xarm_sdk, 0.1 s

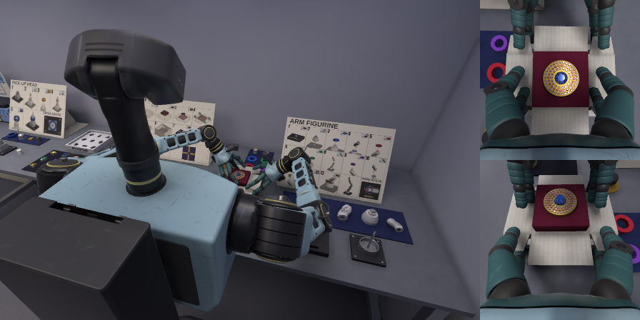R 571 -93 46, 0 77 -64, 100 0 0, 112, tips 19 -66 131, 19 66 131, -19 66 131, -19 -66 131. L 573 -14 59, -1 -57 -82, -100 0 0, 104, tips 19 60 131, 19 -60 131, -19 -59 131, -19 57 132. Base. Camera -228 -252 720, 79 22 -57, 27 -96 0
right.set_servo_cartesian([570.8, -93.4, 45.8, -179.8, -50.3, 90.1])
right.set_gripper_position(850)
right.move_thumb(18.6, -66.1, 130.9)
right.move_index(18.6, 66.1, 130.9)
right.move_middle(-18.6, 66.2, 131.1)
right.move_ring(-18.6, -66.2, 131.3)
left.set_servo_cartesian([573.1, -13.8, 58.5, 179.7, -34.9, -90.1])
left.set_gripper_position(790)
left.move_thumb(18.6, 60.5, 131.2)
left.move_index(18.6, -59.5, 131.3)
left.move_middle(-18.6, -58.7, 131.1)
left.move_ring(-18.6, 57.4, 131.6)
base.move(0.0, 0.0, 0.0)

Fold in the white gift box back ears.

right.set_servo_cartesian([571.1, -81.7, 65.6, -179.9, -50.4, 90.2])
right.move_thumb(18.6, -65.7, 130.9)
right.move_index(18.6, 65.5, 131.0)
right.move_middle(-18.6, 65.5, 131.2)
right.move_ring(-18.6, -65.6, 131.4)
left.set_servo_cartesian([572.3, -13.2, 51.8, 179.7, -34.9, -90.2])
left.set_gripper_position(793)
left.move_thumb(18.6, 60.7, 131.1)
left.move_index(18.6, -59.5, 131.2)
left.move_middle(-18.6, -62.2, 130.2)
left.move_ring(-18.6, 63.2, 130.7)
